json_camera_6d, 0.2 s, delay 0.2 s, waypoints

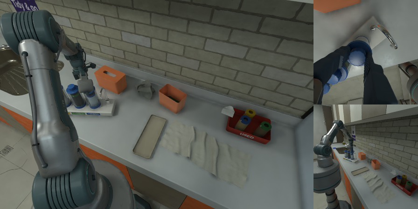R -401 -91 984, -1 65 76, 50 66 -56, 40. Base. Camera 901, 1 -65 -76
{"arm": {"position": [-0.401, -0.091, 0.984], "rotation": [0.866, -0.375, 0.331, 0.500, 0.660, -0.561], "gripper": 0.040}, "base": [0.000, 0.000, 0.000]}

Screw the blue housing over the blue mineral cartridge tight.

{"arm": {"position": [-0.405, -0.090, 0.982], "rotation": [0.937, -0.260, 0.233, 0.349, 0.712, -0.610], "gripper": 0.031}, "base": [0.001, -0.001, 0.000]}
